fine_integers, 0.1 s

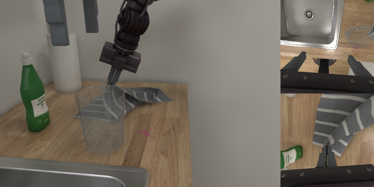R 570 -342 109, 40 -10 -91, -91 -19 -38, 2. L 513 -7 315, 0 0 -100, 0 -100 0, 110. Camera 361 350 360, 16 -92 -37, -99 -16 -3
56960,-34185,10882,-22167,18722,-5606,178,51279,-652,31498,-31399,10,19,11000

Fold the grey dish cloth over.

59318,-33812,8322,-22504,19013,-4692,2,51260,-641,31504,-31400,5,28,11000
